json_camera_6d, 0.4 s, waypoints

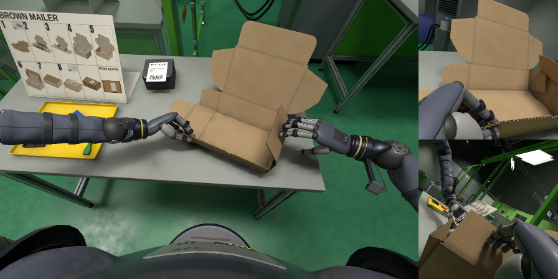R 241 10 547, -64 13 76, -65 -62 -44, 82, tips 15 -2 125, 21 95 125, 4 95 125, -13 95 121, -27 96 107. L -63 -11 604, 78 53 34, -43 84 -33, 0, tips 16 -38 125, 21 -51 126, 4 -52 125, -12 -52 122, -28 -50 110. Camera 1373, 0 -53 -85
{"right": {"position": [0.241, 0.010, 0.547], "rotation": [-0.412, 0.774, -0.481, -0.650, -0.619, -0.440], "gripper": 0.082, "thumb": [0.015, -0.002, 0.125], "index": [0.021, 0.095, 0.125], "middle": [0.004, 0.095, 0.125], "ring": [-0.013, 0.095, 0.121], "little": [-0.027, 0.096, 0.107]}, "left": {"position": [-0.063, -0.011, 0.604], "rotation": [0.458, -0.112, -0.882, -0.432, 0.839, -0.331], "gripper": 0.000, "thumb": [0.016, -0.038, 0.125], "index": [0.021, -0.051, 0.126], "middle": [0.004, -0.052, 0.125], "ring": [-0.012, -0.052, 0.122], "little": [-0.028, -0.050, 0.110]}}

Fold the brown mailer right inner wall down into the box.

{"right": {"position": [0.241, 0.010, 0.548], "rotation": [-0.412, 0.774, -0.481, -0.651, -0.619, -0.439], "gripper": 0.081, "thumb": [0.015, -0.002, 0.125], "index": [0.021, 0.096, 0.125], "middle": [0.004, 0.095, 0.125], "ring": [-0.013, 0.095, 0.121], "little": [-0.027, 0.096, 0.107]}, "left": {"position": [-0.058, -0.019, 0.608], "rotation": [0.529, -0.234, -0.816, -0.436, 0.749, -0.498], "gripper": 0.000, "thumb": [0.018, -0.060, 0.115], "index": [0.020, -0.040, 0.121], "middle": [0.005, -0.046, 0.122], "ring": [-0.012, -0.049, 0.121], "little": [-0.027, -0.048, 0.109]}}
